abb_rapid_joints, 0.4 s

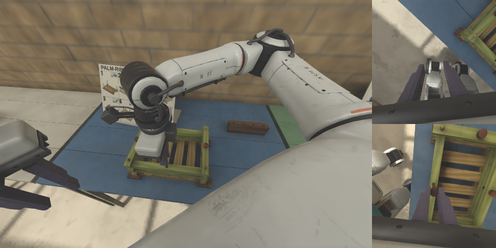R joints 96 27 -89 121 -84 90 40, 331 -65 964, 0 0 -100, 82 -58 1, 16. L joints 108 49 -87 128 -70 96 -84, 327 168 1038, 0 -1 -100, 26 -97 1, 42. Torso joints 365. Base. Camera 139 -38 1332, 59 -32 -75, -48 -88 0
T_ROB_R: MoveAbsJ [95.8,27.2,-89.1,121.5,-84.0,90.5,39.5], vmax, fine, tool0;
T_ROB_R: g_MoveTo 16.3;
T_ROB_L: MoveAbsJ [108.1,48.6,-86.6,127.6,-70.1,95.6,-84.5], vmax, fine, tool0;
T_ROB_L: g_MoveTo 42.3;
Set_torso [365.0];
Set_base [0.0,0.0,0.0];

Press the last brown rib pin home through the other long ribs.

T_ROB_R: MoveAbsJ [95.2,27.2,-89.6,121.7,-84.9,90.0,39.6], vmax, fine, tool0;
T_ROB_R: g_MoveTo 0.3;
T_ROB_L: MoveAbsJ [108.1,48.5,-86.6,127.5,-70.1,95.6,-84.5], vmax, fine, tool0;
